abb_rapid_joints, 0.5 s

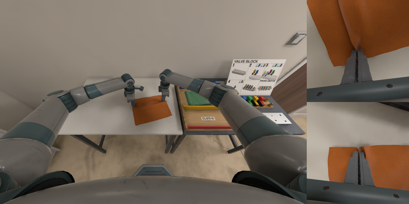R joints 65 17 -81 72 67 -84 -42, 677 -83 5, 0 0 -100, -99 -10 0, 2. L joints 63 30 -81 88 66 -84 -27, 628 159 7, 0 -1 -100, -100 -10 0, 3. Torso joints 798. Base. Head 0 52. Camera 131 0 688, 61 0 -79, 0 -100 0
T_ROB_R: MoveAbsJ [65.3,17.2,-81.0,71.7,67.1,-83.7,-42.1], vmax, fine, tool0;
T_ROB_R: g_MoveTo 2.0;
T_ROB_L: MoveAbsJ [62.7,29.9,-80.6,88.0,66.5,-84.1,-27.1], vmax, fine, tool0;
T_ROB_L: g_MoveTo 2.7;
Set_torso [798.4];
Set_base [0.0,0.0,0.0];
Set_head [-0.1,52.0];

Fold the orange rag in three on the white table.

T_ROB_R: MoveAbsJ [66.5,19.0,-82.4,75.7,67.5,-82.9,-41.1], vmax, fine, tool0;
T_ROB_R: g_MoveTo 0.0;
T_ROB_L: MoveAbsJ [63.0,30.9,-80.9,92.0,65.4,-85.1,-22.5], vmax, fine, tool0;
T_ROB_L: g_MoveTo 0.0;
Set_torso [796.4];
Set_base [0.1,-0.1,0.0];
Set_head [0.0,52.0];
